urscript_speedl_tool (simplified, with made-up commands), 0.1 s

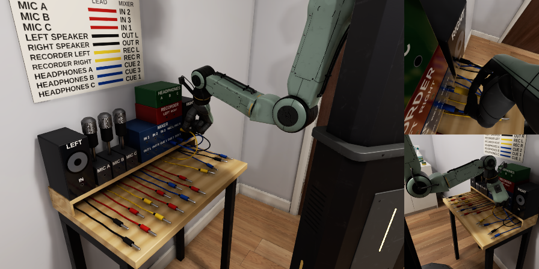R -50 414 981, -52 85 -12, 59 45 67, 0, tips 22 46 128, 25 65 130, 8 54 76, -14 51 67. Base. Camera 539, 1 39 92, 100 -2 0

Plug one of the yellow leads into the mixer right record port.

speedl(in_tool([0.035, -0.002, 0.016, -0.12, 0.15, -0.02]), a=5)
rq_move(255)
set_thumb([0.000, 0.000, 0.000])
set_index([0.000, 0.000, 0.000])
set_middle([0.000, 0.000, 0.000])
set_ring([0.000, 0.000, 0.000])
set_base([0.000, 0.000, 0.00])
